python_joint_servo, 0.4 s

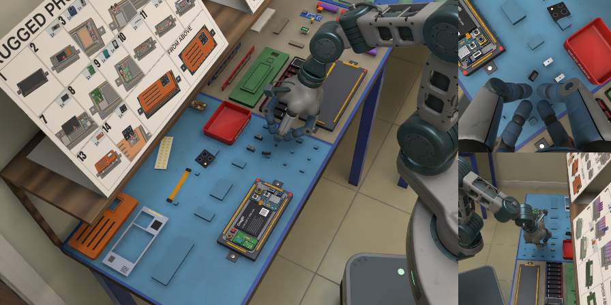R joints 57 -16 -3 134 -29 36 85, 464 -224 67, 37 20 -91, -20 -94 -29, 17, tips 0 -18 157, 18 0 157, 0 18 157, -18 0 157. Torso joints 503. Base. Camera 434 551 1061, 12 -58 -81, -99 -10 -8
arm.servo_j([0.991, -0.284, -0.060, 2.338, -0.507, 0.634, 1.479])
arm.gripper.move(0.017)
arm.move_thumb(0.000, -0.018, 0.157)
arm.move_index(0.018, 0.000, 0.157)
arm.move_middle(0.000, 0.018, 0.157)
arm.move_ring(-0.018, 0.000, 0.157)
torso.move(0.503)
base.move(0.000, 0.000, 0.000)

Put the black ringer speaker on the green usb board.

arm.servo_j([1.027, -0.548, -0.272, 2.563, -0.276, 0.419, 1.937])
arm.move_thumb(0.000, -0.017, 0.157)
arm.move_ring(-0.017, 0.000, 0.157)
